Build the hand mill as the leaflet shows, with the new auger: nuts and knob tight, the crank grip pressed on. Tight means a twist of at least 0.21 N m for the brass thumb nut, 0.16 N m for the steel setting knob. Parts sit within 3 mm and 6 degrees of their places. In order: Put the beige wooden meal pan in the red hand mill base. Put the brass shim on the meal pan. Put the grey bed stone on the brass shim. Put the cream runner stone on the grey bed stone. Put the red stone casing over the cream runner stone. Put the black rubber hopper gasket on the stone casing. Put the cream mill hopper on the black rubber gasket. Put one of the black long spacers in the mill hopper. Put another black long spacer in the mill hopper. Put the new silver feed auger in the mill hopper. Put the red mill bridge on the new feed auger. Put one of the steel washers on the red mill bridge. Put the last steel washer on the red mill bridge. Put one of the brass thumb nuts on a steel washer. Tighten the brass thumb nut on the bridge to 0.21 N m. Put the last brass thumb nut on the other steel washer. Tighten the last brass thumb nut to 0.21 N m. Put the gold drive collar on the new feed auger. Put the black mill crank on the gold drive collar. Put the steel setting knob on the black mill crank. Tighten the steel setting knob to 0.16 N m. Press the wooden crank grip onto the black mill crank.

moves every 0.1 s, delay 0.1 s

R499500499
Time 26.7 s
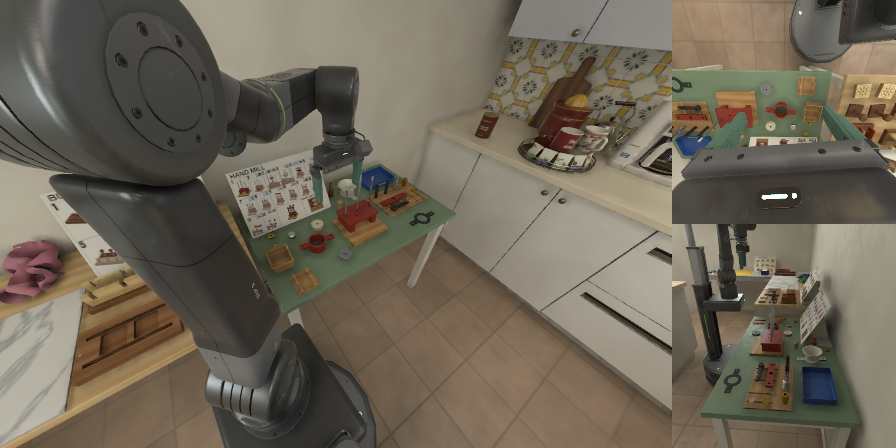C544 R502587370500600500422500438110e467507286 E462545

E490503
E465509
E436516
E418520
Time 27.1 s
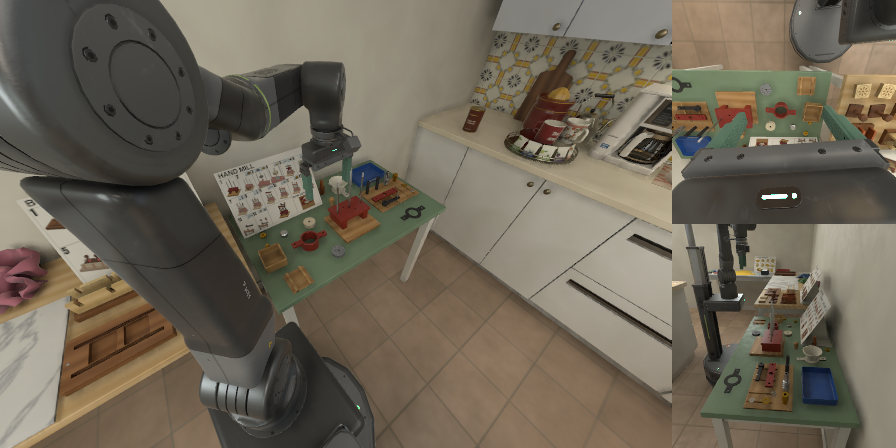C546 R486587369500600500430500429110e461506282 E455546

E423519
E448513
hold
hold
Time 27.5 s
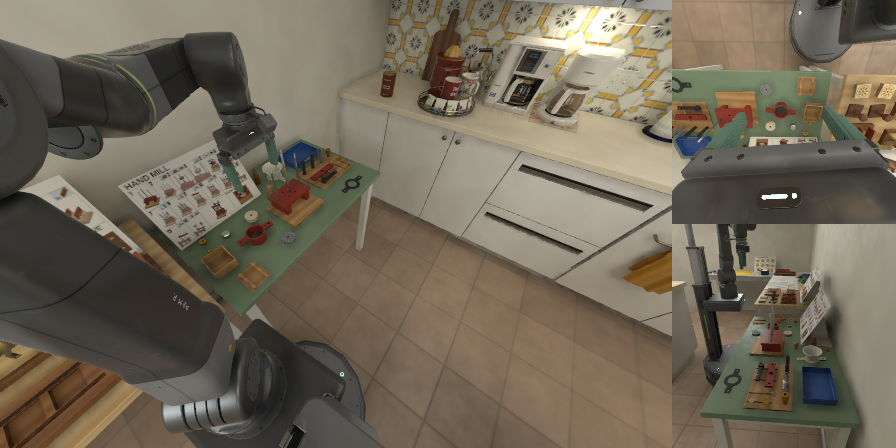C550 R450585361500600500451500413110e449505271 E440550

hold
hold
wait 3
B498497504
B495490512
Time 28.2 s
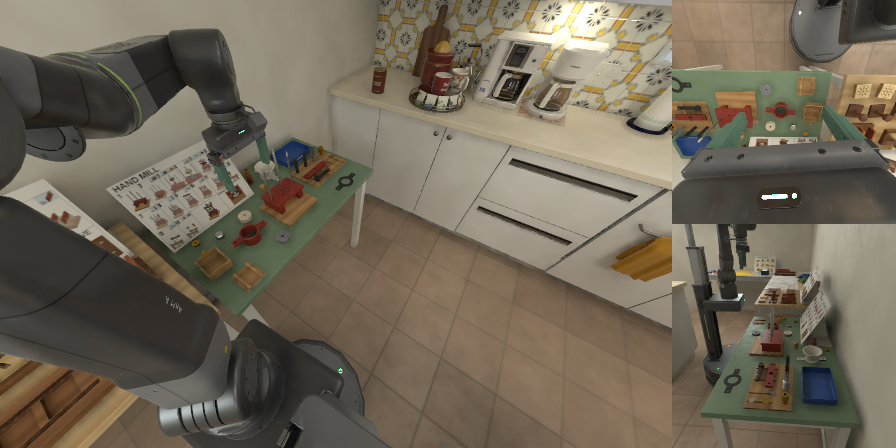C550 R448585361500600500452500412110e449505271 E439550

R501499500 B491483520
B488476528
B485470535
B482464543
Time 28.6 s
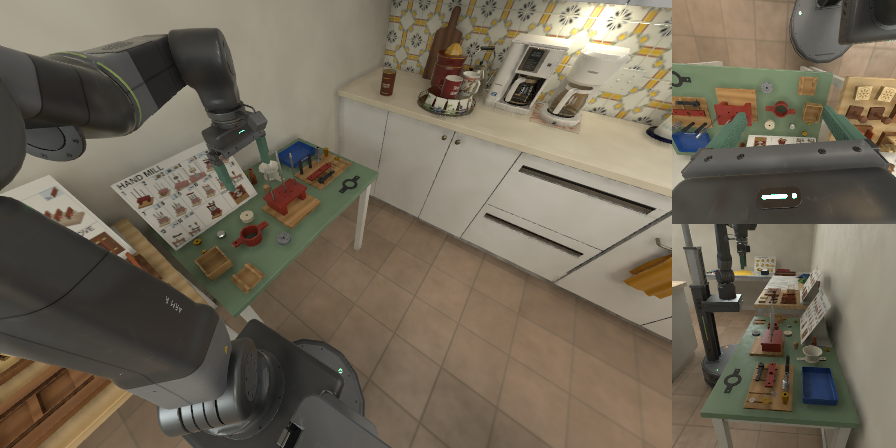C550 R448585361500600500452500413110e450505272 E439550

B480458549
B478453555
B476448561
B474444566
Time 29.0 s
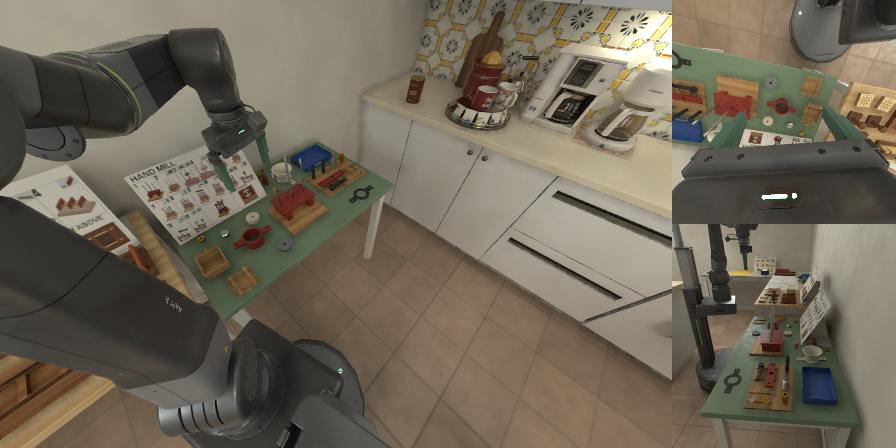C550 R448585361500600500452500413110e451505272 E439550

B473441569
B472438572
B471436574
B471435575
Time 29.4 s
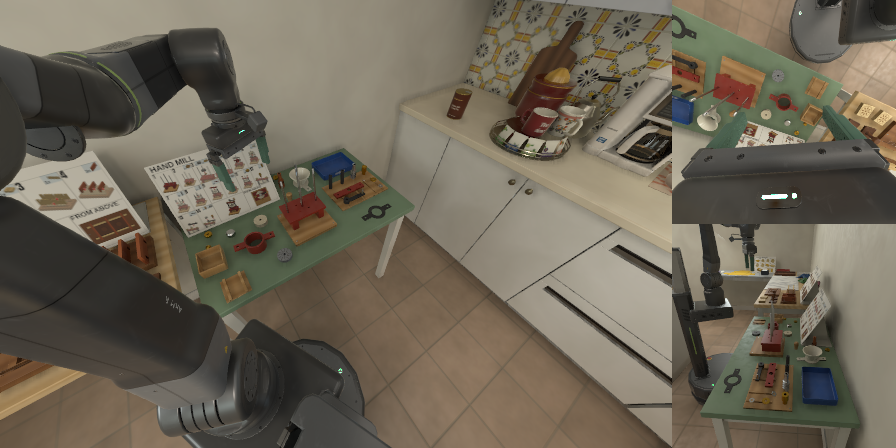C550 R448585361500600500452500412110e451505272 E439550

B471436576
B472436575
B472437573
B473440570
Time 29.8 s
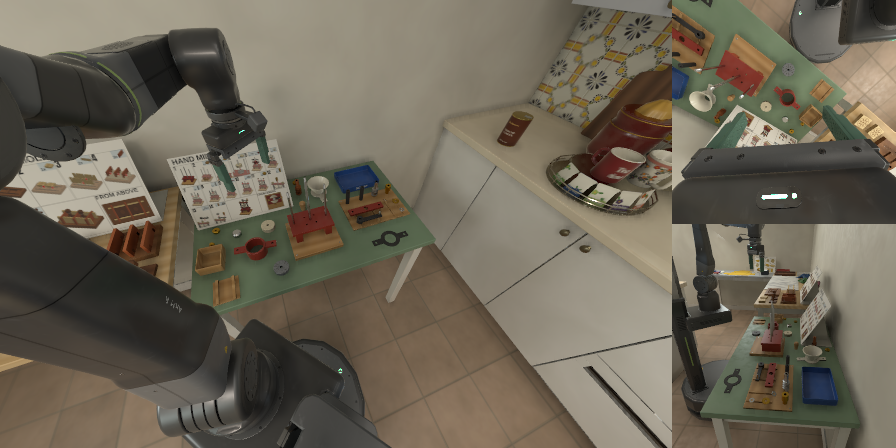C550 R448585361500600500452500412110e451505272 E439550

B474443567
B475447563
B477451558
B479456552
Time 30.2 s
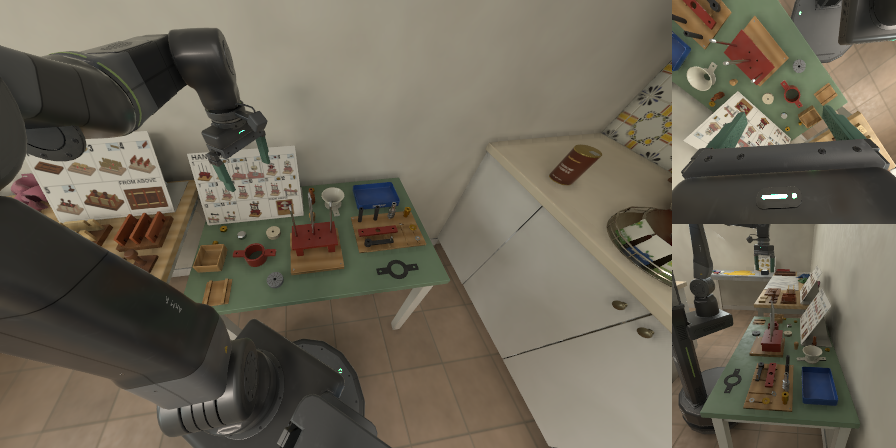C550 R448585361500600500452500412110e450505272 E439550

B481462545
B484468538
B487474531
B490480523
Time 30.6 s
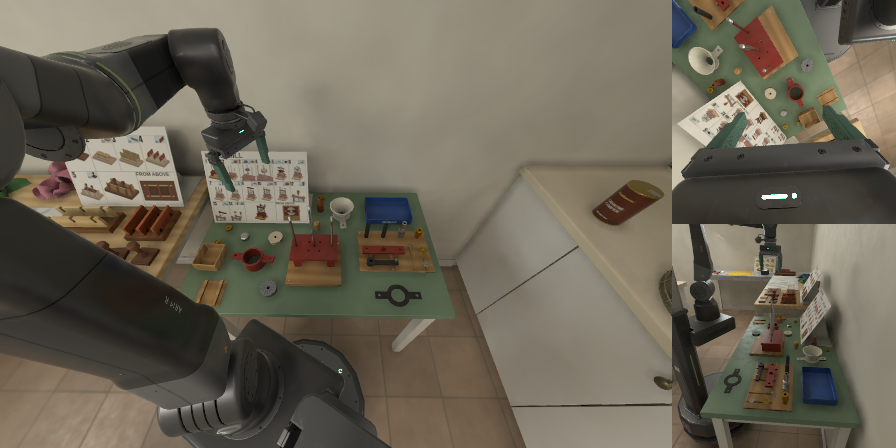C550 R448585360500600500452500412110e449505271 E439550

B493487515
B497494507
hold
hold
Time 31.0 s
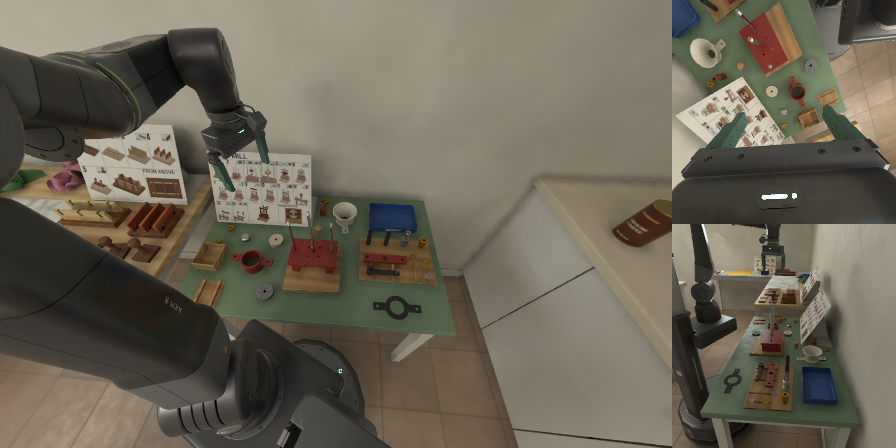C550 R448585360500600500452500412110e448505270 E439550

hold
hold
R500500499
R499503499e500504500
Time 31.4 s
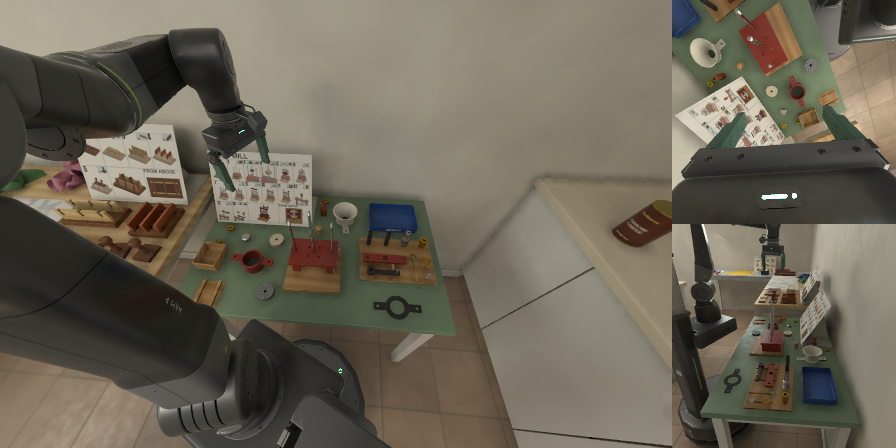C550 R448585361500600500452500412110e448505270 E439550

R499508499e500509500
R500513499e500513500
R500516499e500517500
R499521499e500520500
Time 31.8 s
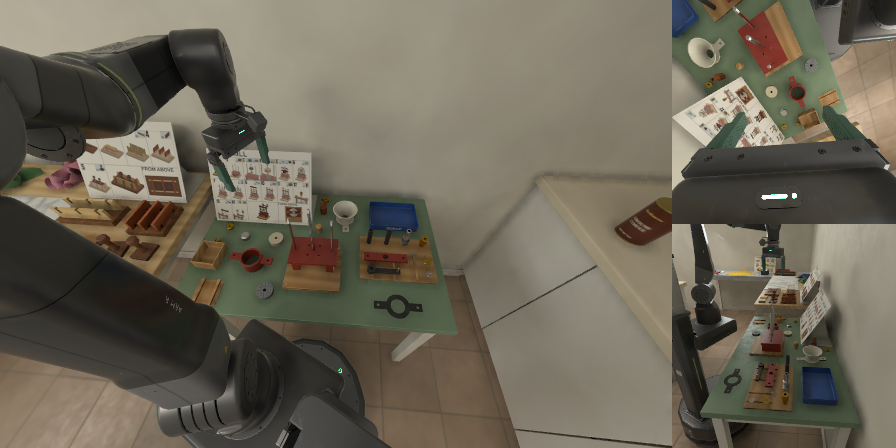C550 R448585361500600500452500412110e448506271 E439550

R499525499e500521501
R500524499e500521501
R500522499e500521500
R500520499e500521500
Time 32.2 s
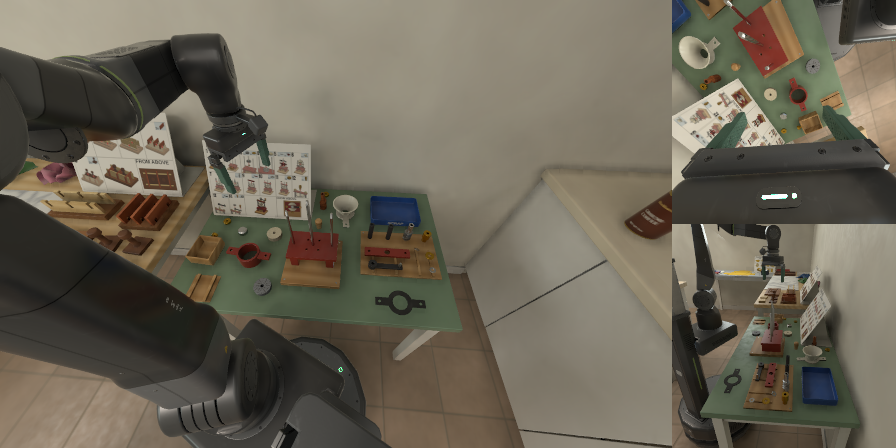C550 R448587361500600500452500412110e448506271 E439550

R499520499e500521500
R499520499e500521500
R499521499e500521500
R500519500e500521500
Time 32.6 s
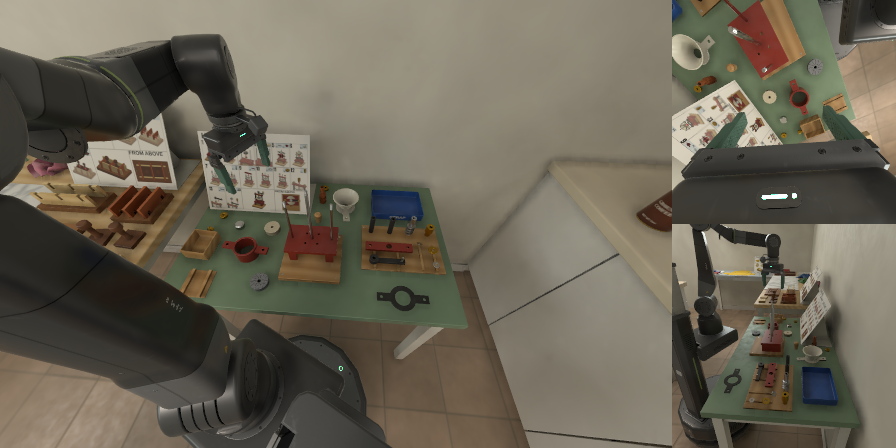C550 R448587361500600500452500413110e448506271 E439550

R500520500e500521500
R500521499e500521500
R500520499e500521500
R499520499e500521500
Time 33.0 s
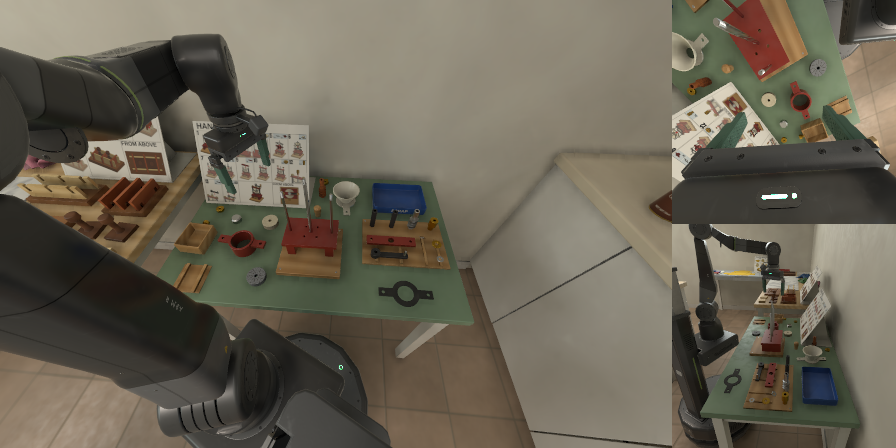C550 R448587361500600500452500412110e448506271 E439550

R499520499e500521500
R500520499e500521500
R500520499e500521500
R500521499e500521500
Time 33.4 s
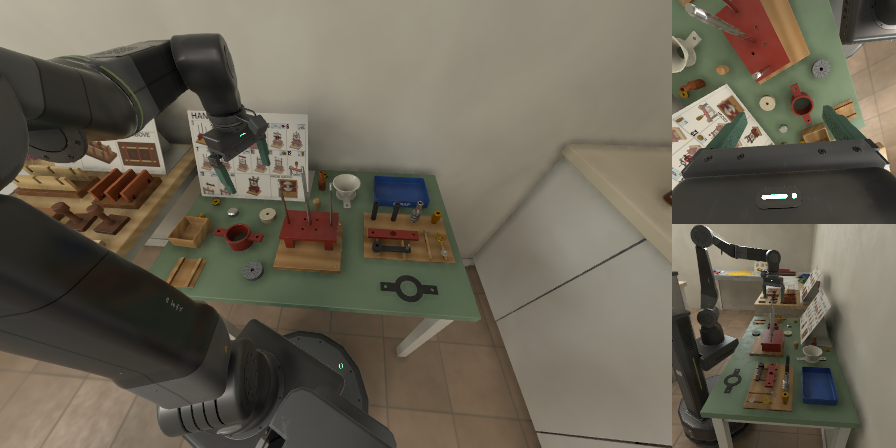C550 R448587361500600500452500412110e448506271 E439550

R499521499e500521500
R499520499e500521500
R500520499e500521500
R500520500e500521500
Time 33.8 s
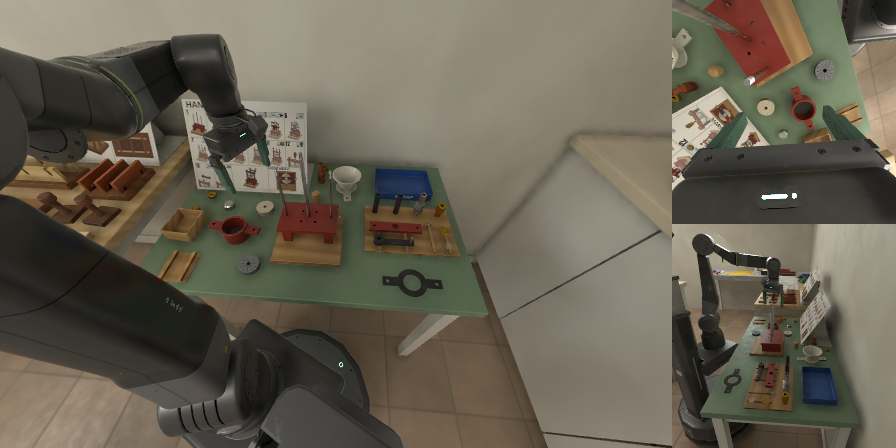C550 R448587361500600500452500412110e448506271 E439550

R500518500e500521500
R499515499e500521499
R499510499e500515498
R500505499e500507499
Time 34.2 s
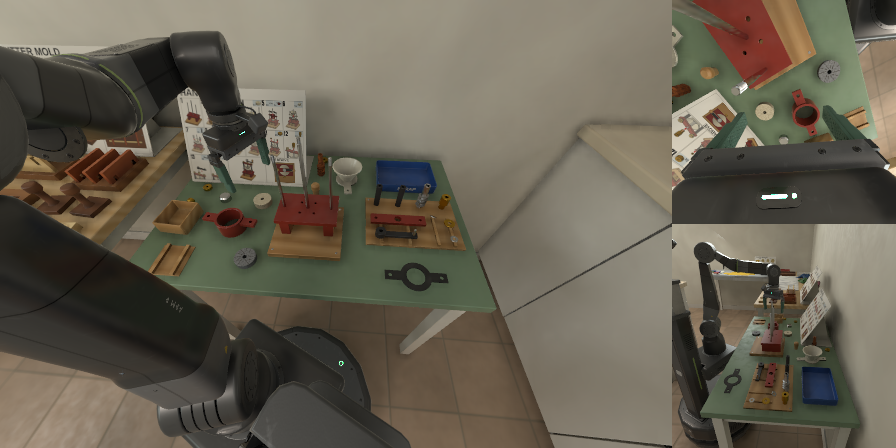C550 R448585361500600500452500413110e448506270 E439550

R500501499
hold
hold
R499500500500499500500
R496499501500496500500
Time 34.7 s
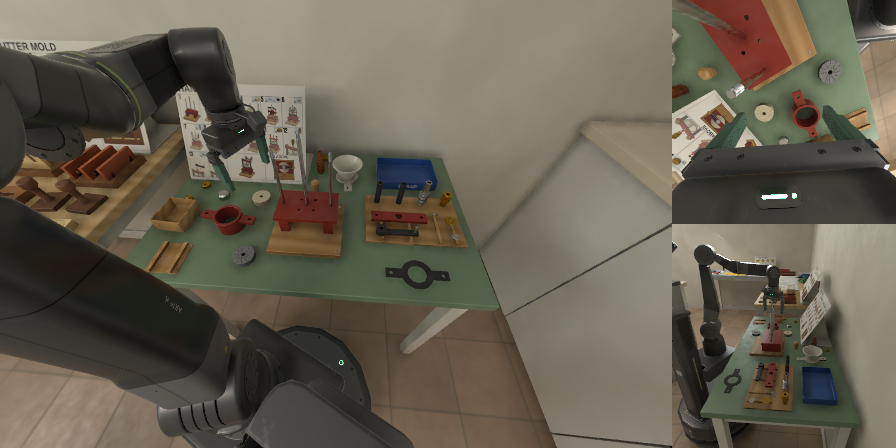C550 R448585361500600500452500412110e448505271 E439550

R490499503501490501500
R479503507501480502500
R468507510501471502500
R460512511500465503500
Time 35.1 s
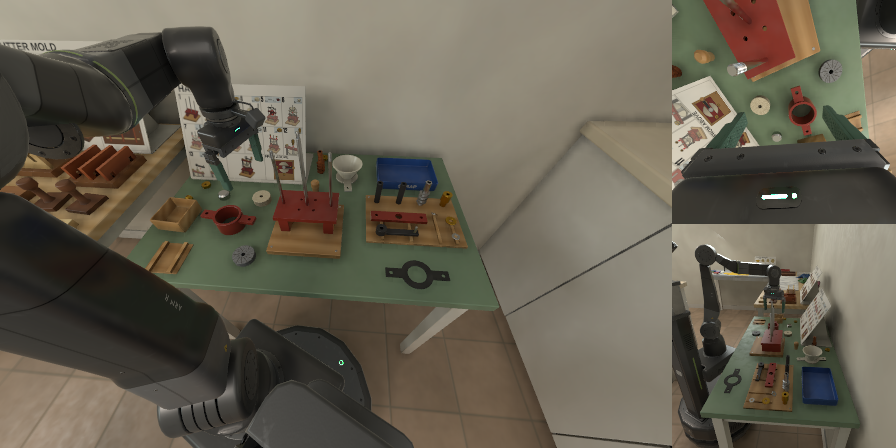C550 R442586363498600501472500404110e447506274 E439550

R455514510500463504500
R451516509500462504500
R447516507500462504500
R444518505499462504500
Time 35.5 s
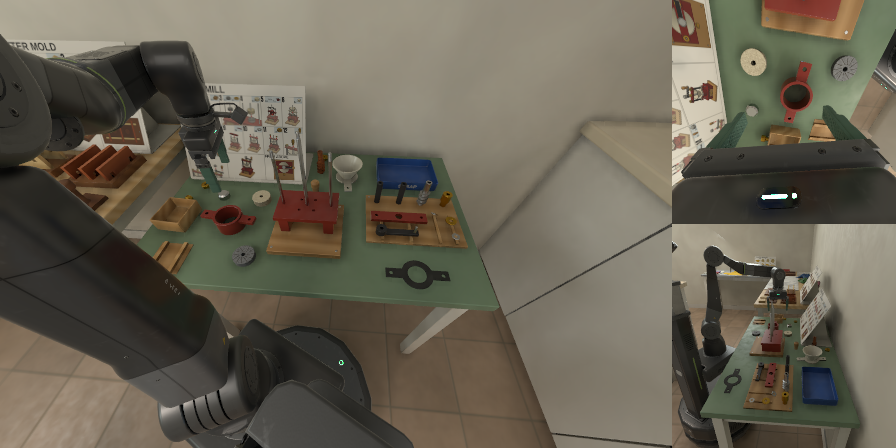C550 R421592368494600498529500404110e441508283 E439550

R445519504498462503500
R448519505498462503500
R451519507498462503500
R456519509497463503500
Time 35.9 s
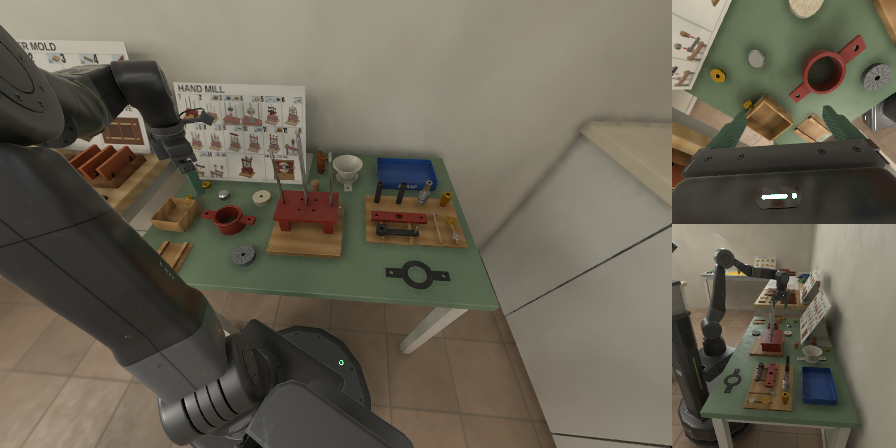C550 R398600370493599490577499436110e430513294 E439550

R462519510497465503500
R472516509498472502500
R481514506499479501500
R490512503499488501500
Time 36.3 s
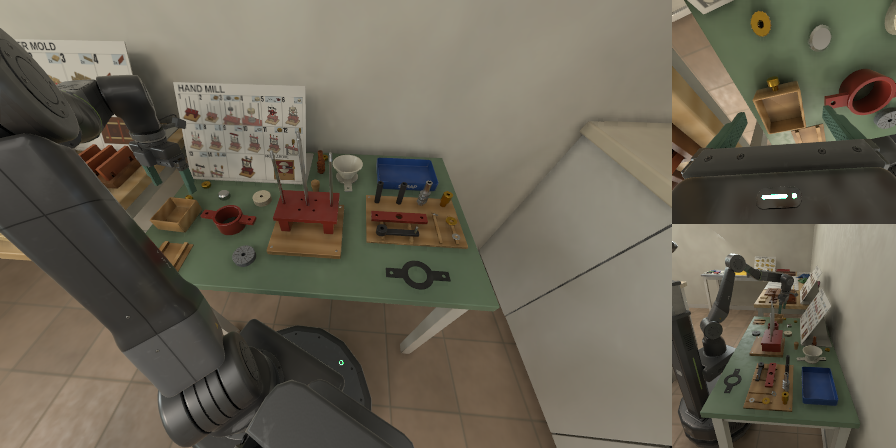C550 R383608374497599484598500478110e420520304 E439550

R497509501
R500504500
R500501499501500500500
hold
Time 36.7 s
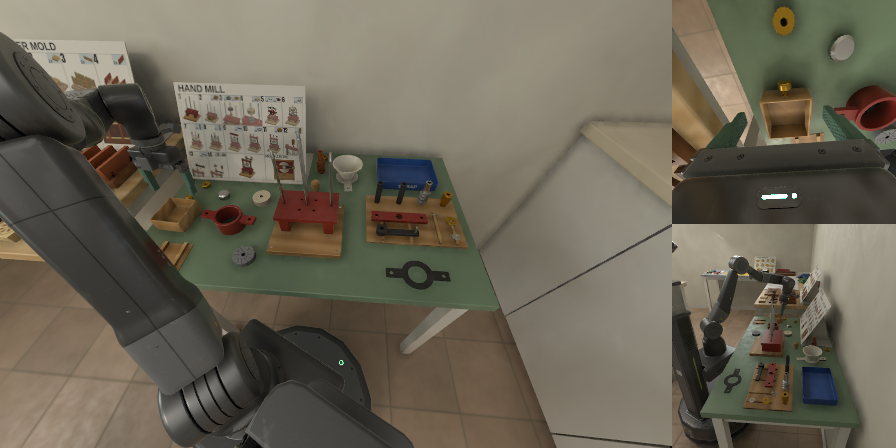C550 R381612375497598483599500485110e418521306 E439550

R501499499500500500500
R501499499
hold
hold
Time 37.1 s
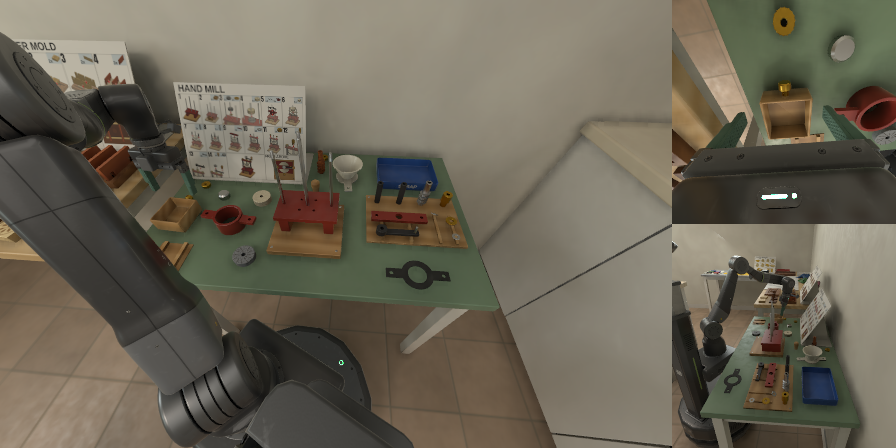C550 R381612375498598483599500486110e418521306 E439550

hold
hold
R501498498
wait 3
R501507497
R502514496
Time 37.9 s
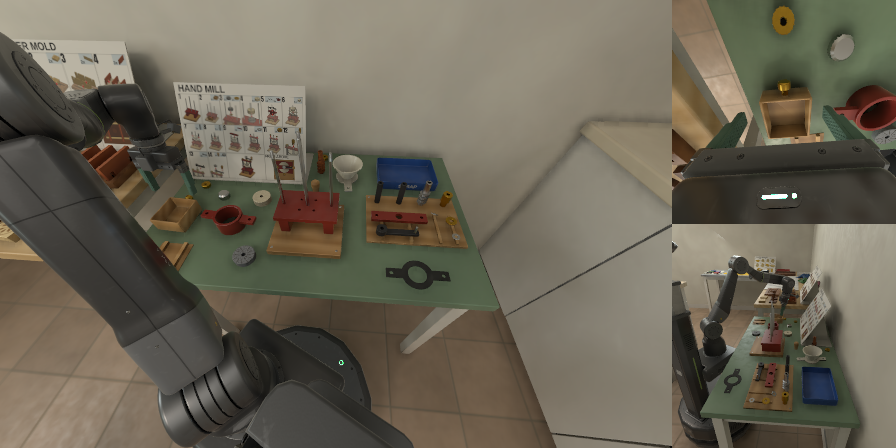C550 R382613374497598483599500485110e418521306 E439550

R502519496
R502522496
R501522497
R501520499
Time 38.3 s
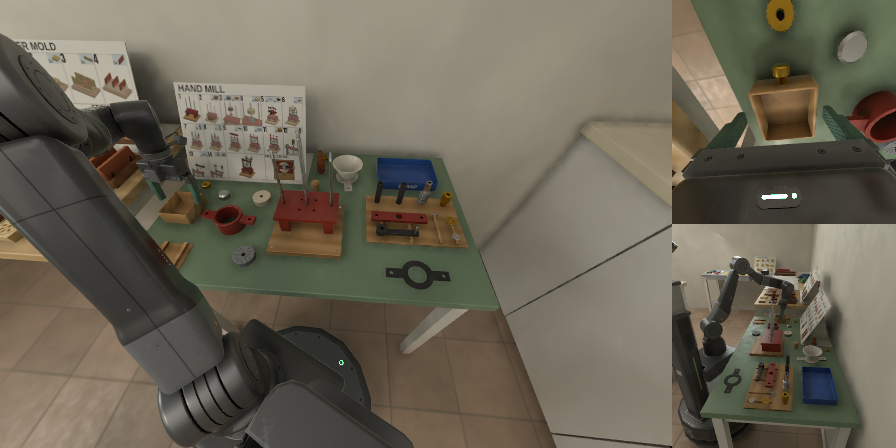C550 R382622373498598483599500486110e417522308 E439550

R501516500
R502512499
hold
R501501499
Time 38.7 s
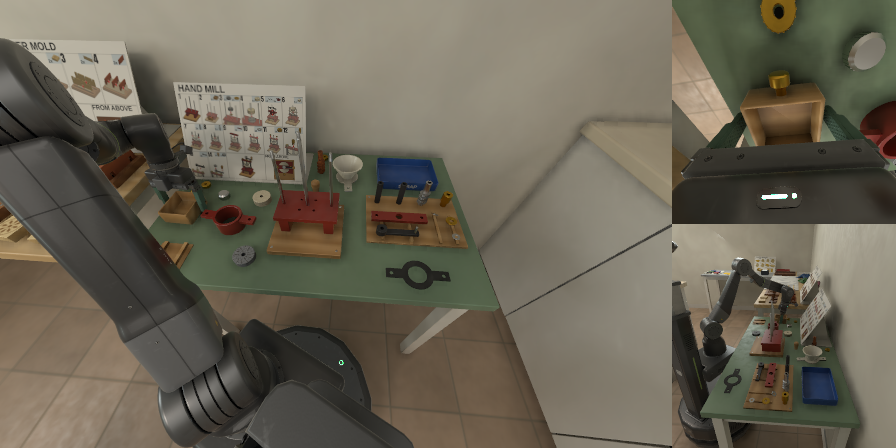C550 R383628373498598483599500486110e416524309 E439550

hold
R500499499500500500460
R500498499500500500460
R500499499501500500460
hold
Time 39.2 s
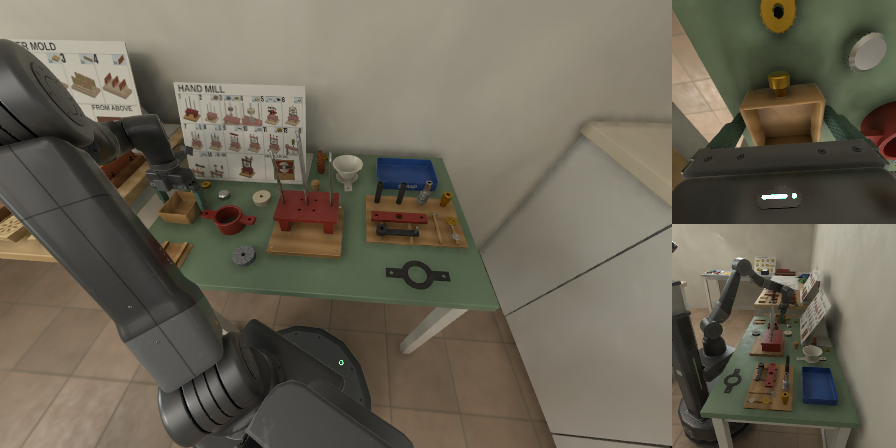C550 R383628373498599483599500486110e416524309 E439550

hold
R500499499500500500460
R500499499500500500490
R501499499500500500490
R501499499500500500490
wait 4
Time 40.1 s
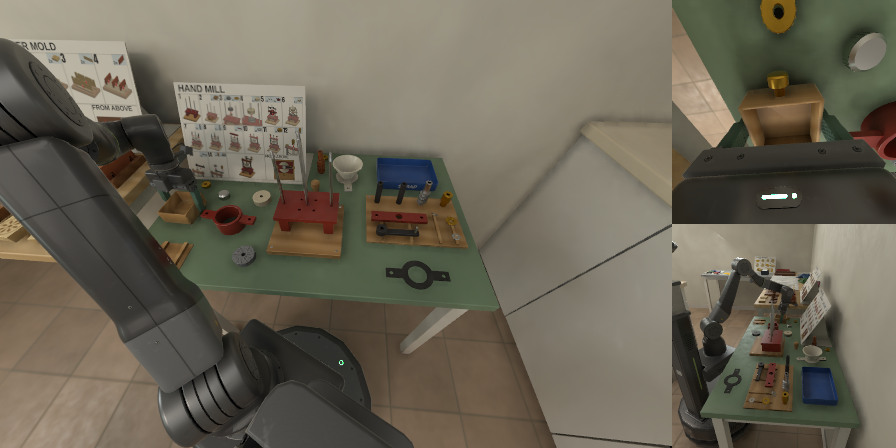C550 R383628374498599483599500486090e416524309 E439550

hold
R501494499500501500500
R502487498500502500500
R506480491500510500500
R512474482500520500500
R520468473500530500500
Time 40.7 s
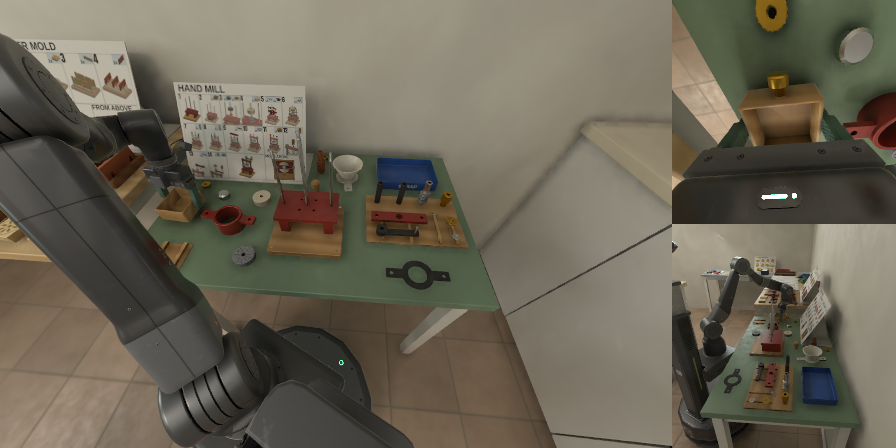C550 R384622371496599484597500474090e421519303 E439550

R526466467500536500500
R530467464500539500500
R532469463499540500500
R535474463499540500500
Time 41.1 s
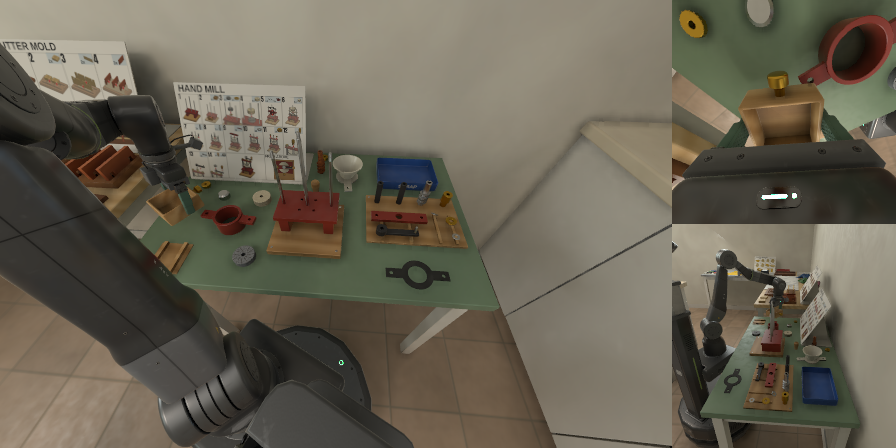C550 R396608357487599489569501427090e436508283 E439550

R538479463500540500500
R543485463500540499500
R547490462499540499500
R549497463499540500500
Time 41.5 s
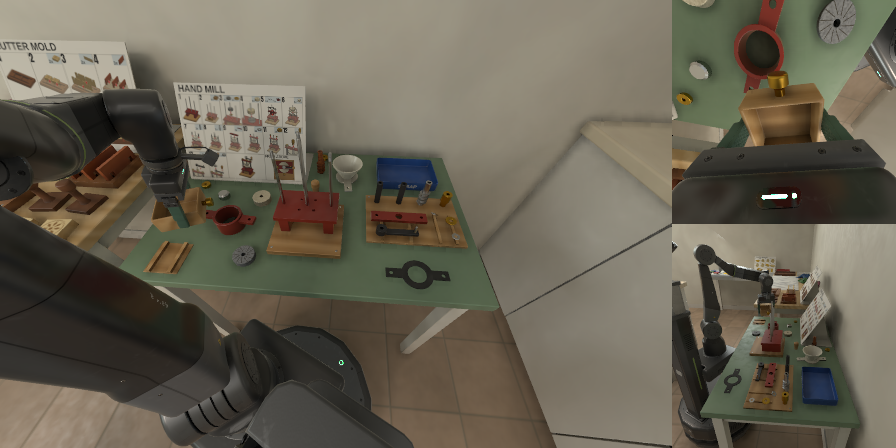C550 R413600342483598498514501401090e451505258 E439550

R551502464500540500500
R553507469500541499500
R554509475499541499500
R553510481499540499500
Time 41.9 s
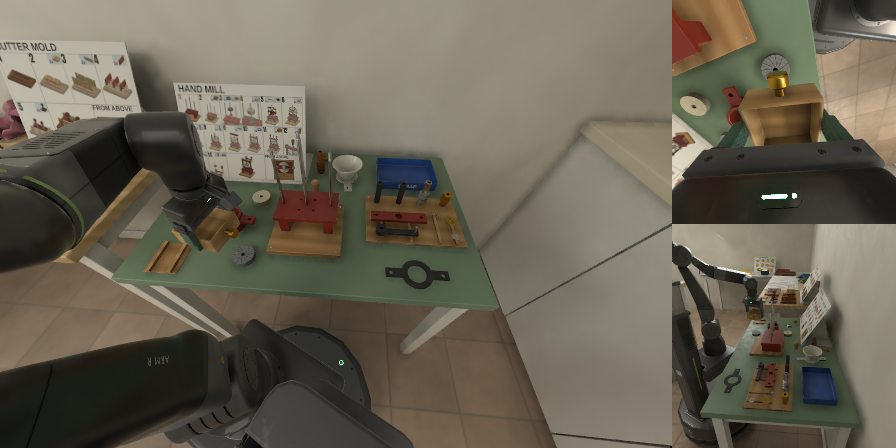C550 R436602327484598509454500411090e458507236 E439550

R552510484500540499500
R551511487500540499500
R550514490499540499500
R547518493499540499500
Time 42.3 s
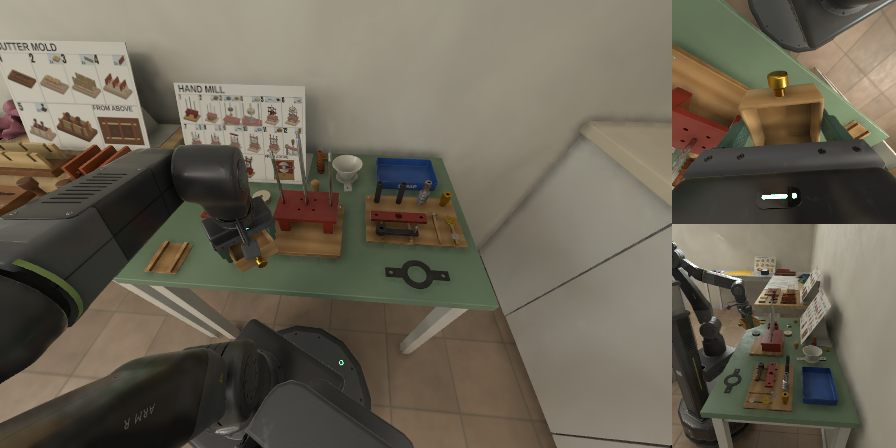C550 R459606320491598516411499454090e451509228 E439550

R543521496500537498500
R535525500500529498500
R525528504500520499500
R514524506499511499500
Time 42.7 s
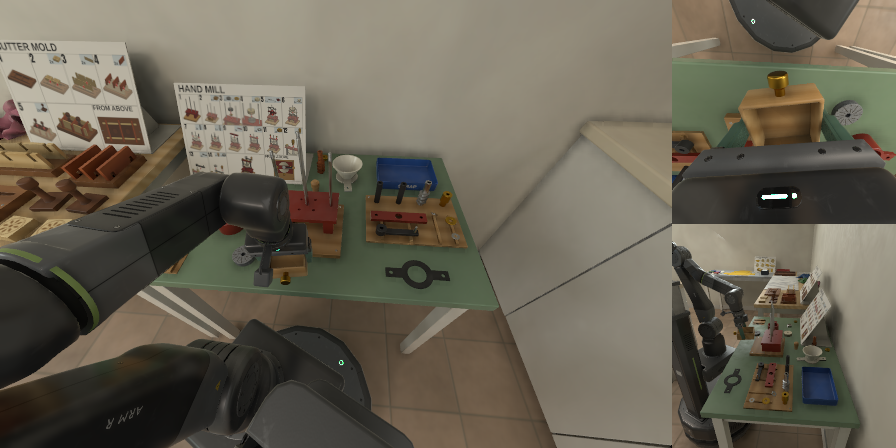C550 R476617319500598518400500502090e446506239 E439550

R505517506
R500509503500500500500
R500502501
hold
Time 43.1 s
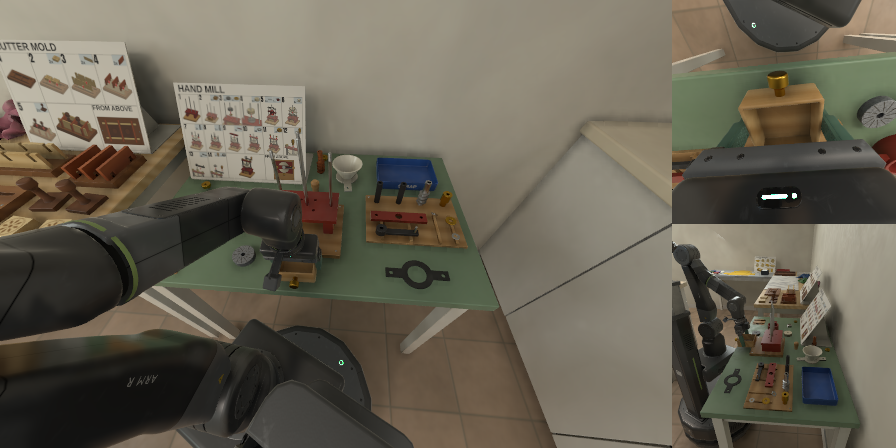C550 R478623320501599517400500508090e447505246 E439550

hold
hold
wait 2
R498500501
R498500502
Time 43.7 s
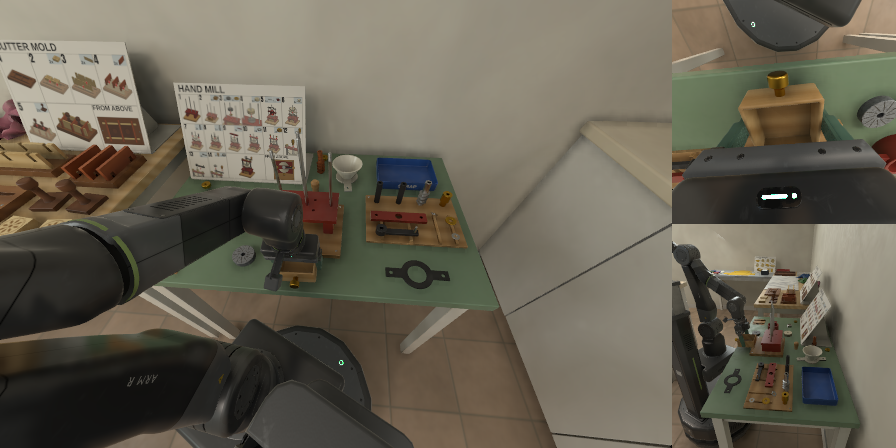C550 R478623320501599517400500508090e448505246 E439550

R499500501
hold
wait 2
R500500501
R500500503
